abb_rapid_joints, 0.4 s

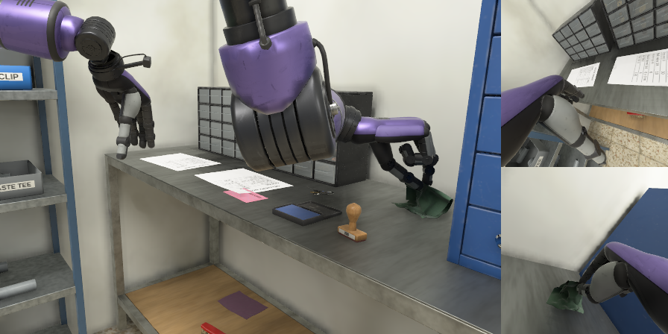R joints 9 16 5 82 -53 -80 84, 655 -834 963, 5 -52 -85, 8 -85 53, 0, tips 27 72 216, 29 97 218, 12 79 110, -17 75 98, -39 74 89. L joints 62 14 -92 88 25 -75 85, 764 -24 1009, 0 0 -100, -100 0 0, 168, tips 26 19 216, 37 -182 218, 7 -183 219, -22 -184 213, -49 -181 180. Torso joints 794. Camera -349 -502 1207, 97 11 -22, 11 -99 1
T_ROB_R: MoveAbsJ [8.7,15.5,4.7,82.1,-53.4,-79.5,84.0], vmax, fine, tool0;
T_ROB_R: g_MoveTo 0.0;
T_ROB_R: Set_thumb [26.6,71.5,215.7];
T_ROB_R: Set_index [28.5,96.5,217.7];
T_ROB_R: Set_middle [11.7,79.2,109.9];
T_ROB_R: Set_ring [-17.3,74.8,97.8];
T_ROB_R: Set_little [-38.5,73.7,89.1];
T_ROB_L: MoveAbsJ [62.4,13.6,-91.6,87.6,25.3,-74.8,84.7], vmax, fine, tool0;
T_ROB_L: g_MoveTo 168.0;
T_ROB_L: Set_thumb [26.4,18.6,216.2];
T_ROB_L: Set_index [36.8,-182.5,218.3];
T_ROB_L: Set_middle [7.0,-183.1,219.2];
T_ROB_L: Set_ring [-21.9,-183.9,212.8];
T_ROB_L: Set_little [-49.0,-180.8,180.0];
Set_torso [794.0];

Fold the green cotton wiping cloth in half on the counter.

T_ROB_R: MoveAbsJ [5.4,15.5,3.8,87.0,-51.4,-76.8,81.5], vmax, fine, tool0;
T_ROB_R: g_MoveTo 0.2;
T_ROB_R: Set_thumb [28.0,86.6,210.4];
T_ROB_R: Set_index [31.0,80.9,212.0];
T_ROB_R: Set_middle [11.6,79.3,110.0];
T_ROB_R: Set_ring [-17.5,74.5,97.7];
T_ROB_R: Set_little [-37.5,72.9,89.4];
T_ROB_L: MoveAbsJ [62.4,13.6,-91.6,87.6,25.2,-74.8,84.7], vmax, fine, tool0;
